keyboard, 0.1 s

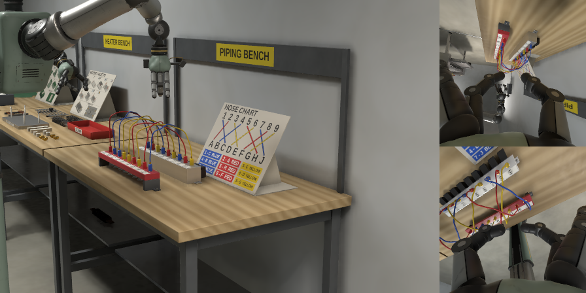R -215 285 2209, 0 100 -3, 13 -3 -99, 24, tips 0 -21 129, 23 102 129, 0 20 130, -23 103 129. L -604 311 2664, 58 61 -53, 68 0 73, 28, tips 0 24 145, 23 -103 129, 0 -22 146, -23 -102 129. Base. Camera 608, 0 21 98, 100 0 0

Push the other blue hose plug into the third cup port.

esc
